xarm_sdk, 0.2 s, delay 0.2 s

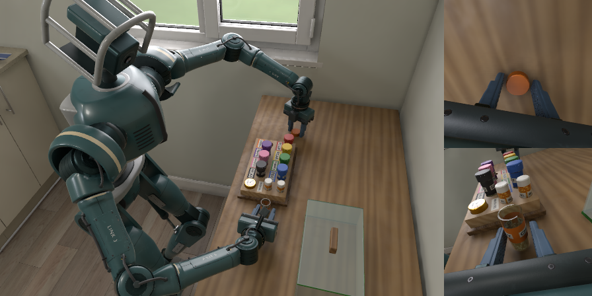R 475 -23 829, 8 94 -33, 100 -9 -1, 39. L 520 409 815, -2 1 -100, 87 -49 -2, 45. Base. Camera 578 -738 1752, -23 71 -67, 96 27 -5
right.set_servo_cartesian([474.7, -23.4, 829.4, -178.8, -70.6, 83.9])
right.set_gripper_position(298)
left.set_servo_cartesian([520.1, 409.5, 814.9, -178.8, 0.2, 60.5])
left.set_gripper_position(347)
base.move(0.0, 0.0, 0.0)

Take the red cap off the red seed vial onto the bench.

right.set_servo_cartesian([474.9, -28.1, 848.7, -179.0, -70.5, 84.1])
right.set_gripper_position(373)
left.set_servo_cartesian([519.9, 408.7, 836.8, -178.7, 0.2, 60.5])
left.set_gripper_position(398)
base.move(0.1, 0.0, 0.0)
